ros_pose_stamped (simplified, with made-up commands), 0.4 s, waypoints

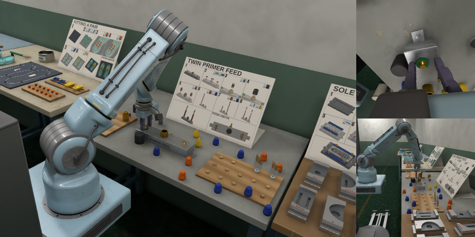R 489 93 49, 0 0 -100, 100 0 0, 36. Base. Camera -341 -562 662, 76 45 -47, 54 -84 7
pose: {position: {x: 0.4887, y: 0.0929, z: 0.0485}, orientation: {x: 0.707, y: 0.707, z: -0.002, w: 0.001}}
gripper: {position: 0.0357}
base: {forward: 0.0000, left: 0.0000, turn_left: 0.000}

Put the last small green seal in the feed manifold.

pose: {position: {x: 0.4908, y: 0.0985, z: 0.0933}, orientation: {x: 0.710, y: 0.704, z: -0.002, w: 0.001}}
base: {forward: 0.0000, left: -0.0001, turn_left: 0.000}
